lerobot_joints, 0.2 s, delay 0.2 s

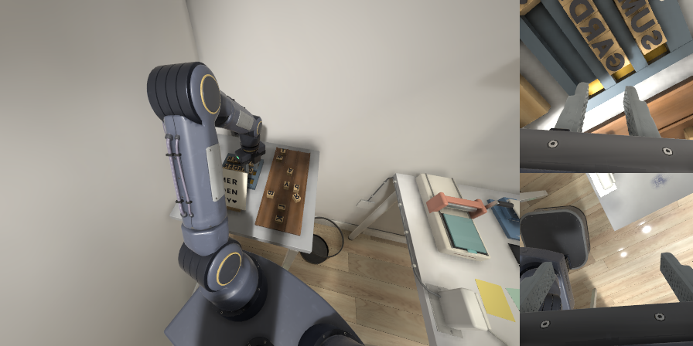R joints 33 -6 16 69 -19 110 -25, 297 -420 1234, 0 0 -100, 0 -100 0, 110. L joints 4 24 -21 105 -14 46 61, 417 368 872, 0 0 -100, 96 -28 0, 36. Torso joints 476. Base. Head 36 52. Camera 33 44 1483, 50 36 -79, 59 -81 0
{"right_j1.pos": 33.0, "right_j2.pos": -6.3, "right_j3.pos": 15.9, "right_j4.pos": 68.7, "right_j5.pos": -18.6, "right_j6.pos": 110.3, "right_j7.pos": -24.6, "right_grip.pos": 100, "left_j1.pos": 4.1, "left_j2.pos": 24.2, "left_j3.pos": -20.8, "left_j4.pos": 104.5, "left_j5.pos": -14.3, "left_j6.pos": 45.6, "left_j7.pos": 60.6, "left_grip.pos": 33, "t1.pos": 476.4, "forward.pos": 0.0, "left.pos": 0.0, "turn_left.pos": 0.0, "pan.pos": 36.1, "tilt.pos": 51.9}

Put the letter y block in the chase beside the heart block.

{"right_j1.pos": 33.0, "right_j2.pos": -6.3, "right_j3.pos": 15.9, "right_j4.pos": 68.7, "right_j5.pos": -18.6, "right_j6.pos": 110.3, "right_j7.pos": -24.7, "right_grip.pos": 100, "left_j1.pos": 3.4, "left_j2.pos": 25.5, "left_j3.pos": -16.6, "left_j4.pos": 104.1, "left_j5.pos": -17.0, "left_j6.pos": 46.3, "left_j7.pos": 49.6, "left_grip.pos": 33, "t1.pos": 476.4, "forward.pos": 0.1, "left.pos": 0.0, "turn_left.pos": 0.0, "pan.pos": 36.0, "tilt.pos": 51.9}
